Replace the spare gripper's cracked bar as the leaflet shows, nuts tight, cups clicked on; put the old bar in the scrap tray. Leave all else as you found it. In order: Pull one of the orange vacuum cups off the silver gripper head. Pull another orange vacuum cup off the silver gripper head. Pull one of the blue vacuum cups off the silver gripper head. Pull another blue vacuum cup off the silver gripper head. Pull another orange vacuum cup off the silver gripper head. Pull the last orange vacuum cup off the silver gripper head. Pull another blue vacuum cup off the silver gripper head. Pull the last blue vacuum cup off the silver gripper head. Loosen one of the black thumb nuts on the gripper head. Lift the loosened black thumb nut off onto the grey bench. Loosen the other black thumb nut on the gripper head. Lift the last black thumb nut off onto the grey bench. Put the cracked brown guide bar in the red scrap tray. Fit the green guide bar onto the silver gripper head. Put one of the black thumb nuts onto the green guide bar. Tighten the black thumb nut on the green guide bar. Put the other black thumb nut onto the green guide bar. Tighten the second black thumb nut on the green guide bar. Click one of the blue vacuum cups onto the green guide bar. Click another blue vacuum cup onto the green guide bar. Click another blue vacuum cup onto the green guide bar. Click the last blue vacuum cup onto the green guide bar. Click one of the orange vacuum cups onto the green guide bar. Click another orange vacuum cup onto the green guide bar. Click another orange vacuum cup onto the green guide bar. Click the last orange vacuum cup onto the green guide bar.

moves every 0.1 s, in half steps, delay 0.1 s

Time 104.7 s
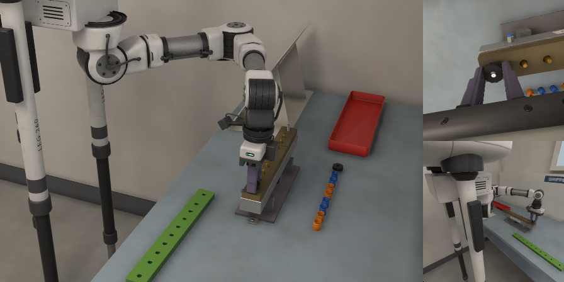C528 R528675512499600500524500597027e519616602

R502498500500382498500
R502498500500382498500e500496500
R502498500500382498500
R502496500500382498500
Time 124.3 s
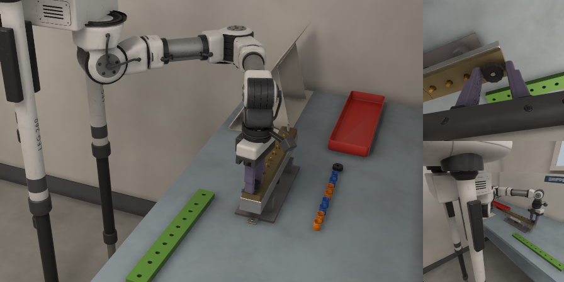C528 R528674512500600500443500418037e519619601

R500500500500568500500
hold
hold
R500500500500500500463
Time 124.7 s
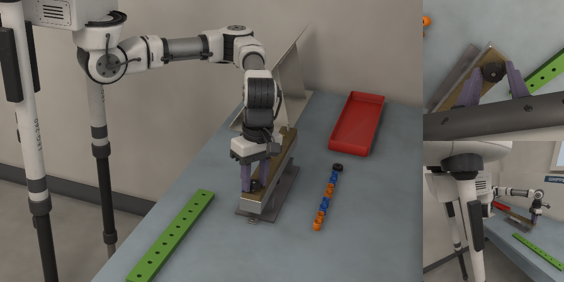C528 R528674512500600500415500447037e519618602

hold
hold
hold
hold
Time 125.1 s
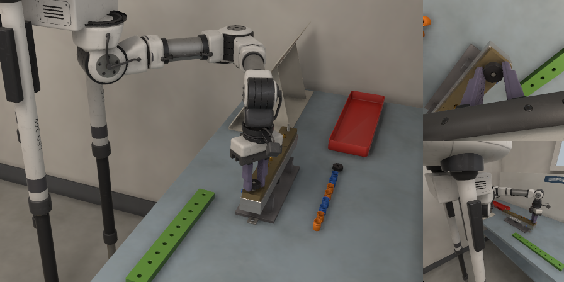C528 R528674512500600500415500447027e519618602

R500500500500472500500
R500500500500428500500
R500500500500394500500
R500498500500384500500e500504502
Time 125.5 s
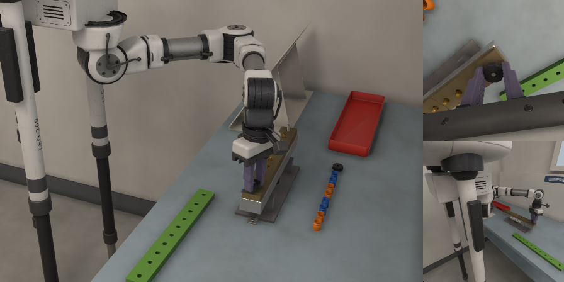C528 R528674512500600500435500424027e519618601

R500498500498384500500
R500498500498384500500
R500498500498382500500
R500498500498382500500
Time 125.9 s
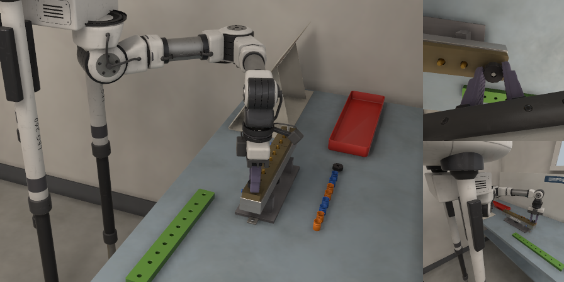C528 R528674512500600501510501400027e519618601

R500498500498382498500
R500498500498384498500
R500498498498384498500
R500498498498382498500
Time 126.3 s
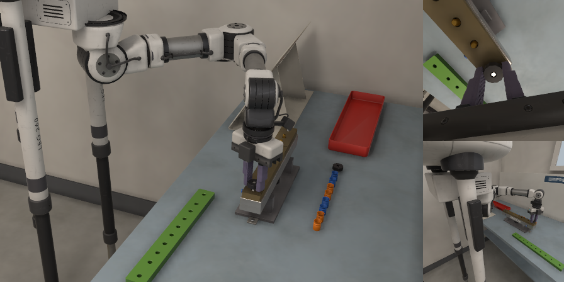C528 R528674512499600501579501438027e519617601

R500498498498382498500
R500498500498382498500e498500502
R500498500499384496500
R500498500499384496500
